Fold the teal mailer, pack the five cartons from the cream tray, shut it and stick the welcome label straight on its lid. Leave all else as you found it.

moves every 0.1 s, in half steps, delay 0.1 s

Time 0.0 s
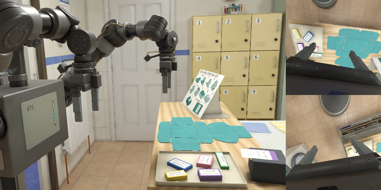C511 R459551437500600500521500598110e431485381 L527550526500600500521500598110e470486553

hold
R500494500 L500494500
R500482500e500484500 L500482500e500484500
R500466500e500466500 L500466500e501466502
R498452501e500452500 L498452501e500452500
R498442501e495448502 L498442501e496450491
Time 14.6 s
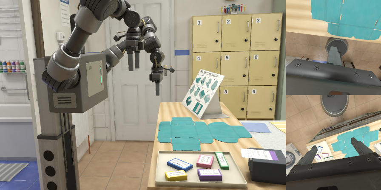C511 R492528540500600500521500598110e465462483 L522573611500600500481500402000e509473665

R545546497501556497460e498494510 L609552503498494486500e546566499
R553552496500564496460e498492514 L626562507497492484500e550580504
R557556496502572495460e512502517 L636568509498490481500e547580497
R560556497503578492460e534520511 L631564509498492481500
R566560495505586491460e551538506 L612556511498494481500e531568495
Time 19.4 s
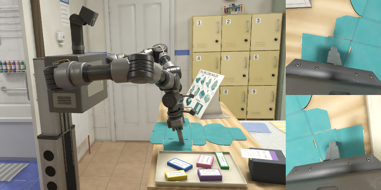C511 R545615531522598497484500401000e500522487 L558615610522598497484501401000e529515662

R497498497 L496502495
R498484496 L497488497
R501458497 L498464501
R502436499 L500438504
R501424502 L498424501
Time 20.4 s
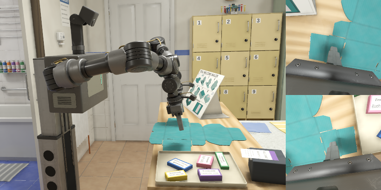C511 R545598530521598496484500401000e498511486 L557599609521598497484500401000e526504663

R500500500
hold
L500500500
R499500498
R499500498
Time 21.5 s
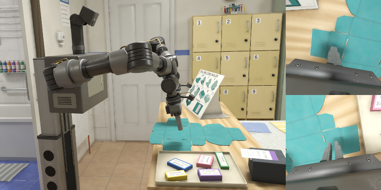C511 R543599536522597497485500401018e499511490 L551599612516599498484500401000e525504667

R482506607500498489540e519492590 L394500561503498521500e479492556
R485508584500498491533e508480582 L411498547504498518500e484494542
R492506545499498494500e502480554 L446496526503498512500
L480498509
hold
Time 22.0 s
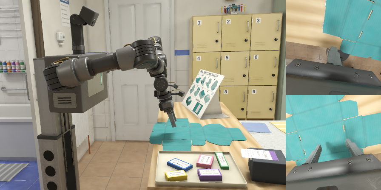C511 R540600560530595495486500401080e503509510 L528599625501600500486500401000e521503679

L501500497501500502500
hold
hold
hold
R499522503 L498514495
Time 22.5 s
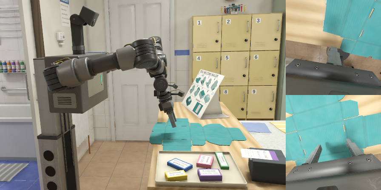C511 R540600560531595496486500401080e503509510 L528599625500600500486500401000e521503679

R498546505 L498526490
R497562508 L498540486
R498558505 L502544484
R495548502 L499546483
R496532502 L500540485
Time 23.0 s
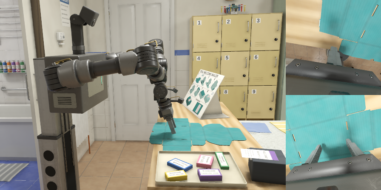C511 R539612561530595496486500401080e505518512 L528608622500600500486500401000e524509675

R497518499 L498534486
R499512498 L498530490
L497526493
L499520494
L501510493
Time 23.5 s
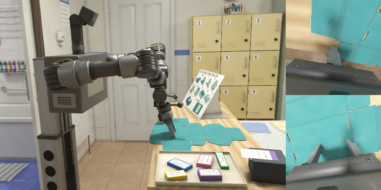C511 R539615561531595496486500401080e505520512 L527615620500600500486500401000e526514672

L502502490
L500500489
L500500489e502494490
L501498493498500501500e500492500
L501492493494500501500
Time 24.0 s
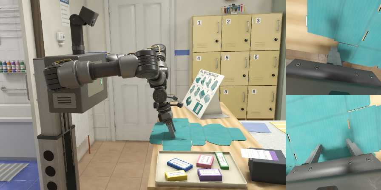C511 R539615561531595496486500401080e505520512 L527616618500600501486501401000e527515670

L501486493486500502500
L502480490477500504500
L501476488467500504500
L500474485457500506500
L499474478449500508500
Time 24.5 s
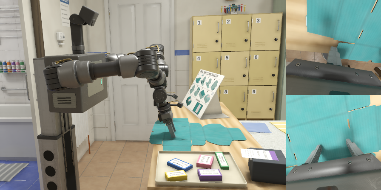C511 R539615561531595496487500401080e505520512 L527613618498599487486487402000e524515680

R500512500501502502500 L498474472447500509500
L497476460450500507500
L496478447457500506500e475532542
L494484433471500504500
L493492426486500502500
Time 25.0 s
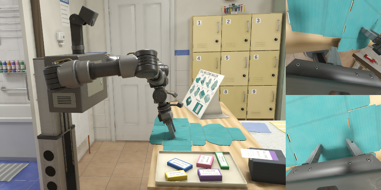C511 R539615561531595495486500401079e505520512 L526606611493586449488448415000e514524701

L492508424
L493522426
L495528441
L496526456
L498522470
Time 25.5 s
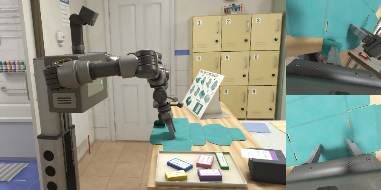C511 R539615561531595496486500401079e505520512 L524609593492582444488443419000e521528690

L496518477
L498512486
hold
hold
hold
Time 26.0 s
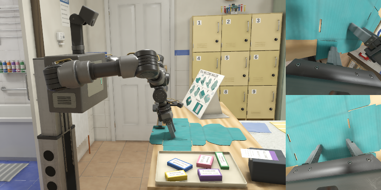C511 R539615561531595496486500401079e505520512 L523612588492582443488443419000e523531685

hold
hold
L503504501
L503504503
hold
hold
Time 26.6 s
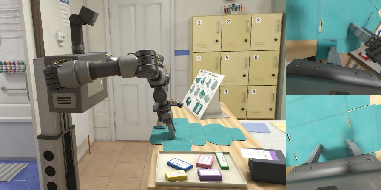C511 R539615561531595496486500401079e505520512 L523612588492582443488443419000e523532685

hold
hold
L505480522e490480522
L508460547e477464541
L511458568508500499500e473454547
L512470571519500498500e481450531
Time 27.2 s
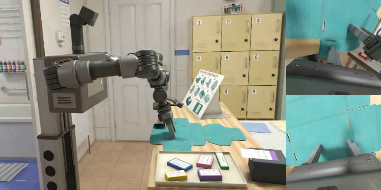C511 R539615561531595496486500401079e505520512 L524608593492582443488443419000e521528689

L515480572530500498500e490446507
L524488568538500496500e502442484
L571500560541502495500e517448451
L628506550543502494500e531454418
L666510537541500495500e539468392
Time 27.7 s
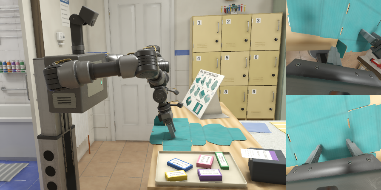C511 R539615561531595496486500401079e505520512 L530604611495594466487465407000e519515690

L679510527537500494500e541480372
L654516512531500495500
L621522496524500496500
L584530486520500495500
L559534484515500495500e516542418
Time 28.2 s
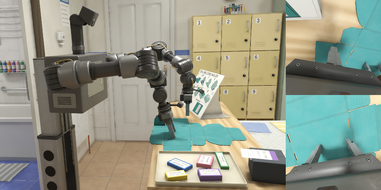C511 R539615561531595496486500401079e505520512 L568607617498600493486493401000e528512661

L531536486
L512536488
L502530490
L500522491
L500512491
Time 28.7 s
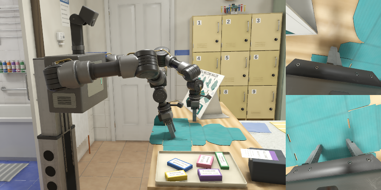C511 R539615561531595496486500401079e505520512 L575615614500600500486500401000e531520649

L499506492
L498502490
L499502487
L500500491498500501500
L502496495496500502500
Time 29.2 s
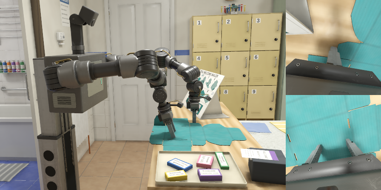C511 R539615561531595496486500401079e505520512 L575616611500600500486500401000e531521647

L503490497487500501500
L502484495481500502500
L499480494469500505500
L500476489461500506500
L499476483453502508500
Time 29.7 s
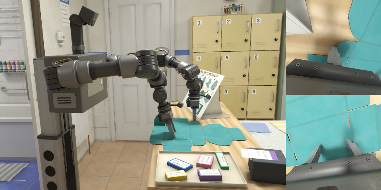C511 R539615561531595496486500401079e505520512 L575613611499599488486488402000e530521655

L498476477449502508500
L495476465450500507500
L494480452455500507500
L490486434469502505500
L494496428484500503500
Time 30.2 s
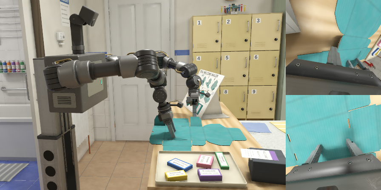C511 R539615561531595495485500401079e505520512 L574606604493586449487449415000e527527673

L492506420
L491520423
L489528432
L491528451
L493524470
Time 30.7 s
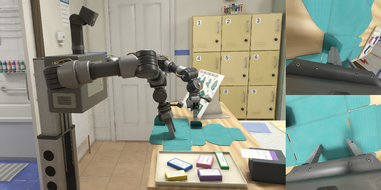C511 R539615561531595495485500401079e505520512 L571609586492582443488443419000e530532664

L497520479
L499514487
hold
hold
hold
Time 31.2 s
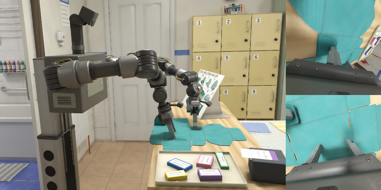C511 R539615561531595495485500401079e505520512 L570612581492582443488443419000e530535661

L508482523
L513462549
L514460575509500500500
R500508500 L510472585519500498500
R500490496 L510480575529500496500e495440504
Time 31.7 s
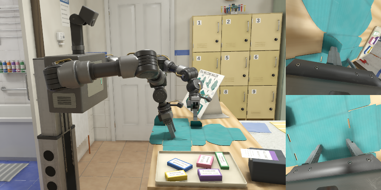C511 R539615561531595495485500401079e505520512 L572607590492583445488444418000e529530667

R498468490 L507482560538498496500
R497444479 L489468540545482502500
R495434469501500502460 L463456521547460507500
R503440448501500508460 L440450512546434510500
R518454424502500519460 L424458506542414510540e495452469
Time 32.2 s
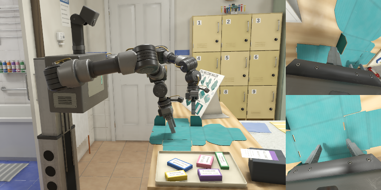C511 R539606557530595496486500401076e504513508 L570600603496596473500473404000e529516664

R543466395505500531460 L419482486533398509540e500472461
R558472380506500537460 L420506459526390508540e506494445
R561480387505500535468 L426524433516388506540e505490423
R552492411503500527500 L435534420510392502540e504496411
R544508441 L450548424505408502540e506524416
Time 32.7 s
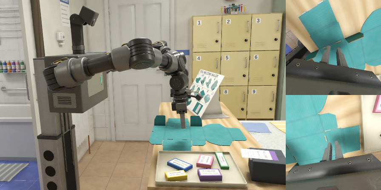C511 R549597533506600499486500401004e500508495 L551597597500600497576498435028e529509653

R540526467500500504500 L468564433503428501540e507544429
R540546477 L484568455500454500527e504536446
R537560481 L495562474500478500500e502530466
R529564482499500498500 L501548487498492501500
R518558487 L499538492
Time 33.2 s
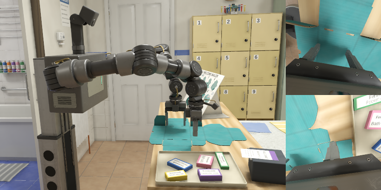C511 R559604522499600500486500401000e503516503 L544611583500600501599500484084e530516636

R508546499 L500526496
R502536505 L499518498500500500500
R501524508 L500518500
R502520505
R504508505 L499518498
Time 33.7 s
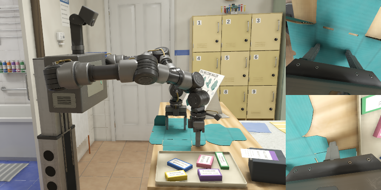C511 R561615522500600500486500401000e505525506 L544615582500600500599500486083e530520635

R503502507
R503500512
R505500511 L500518500
R503498507502500499500
R504494505506500499500
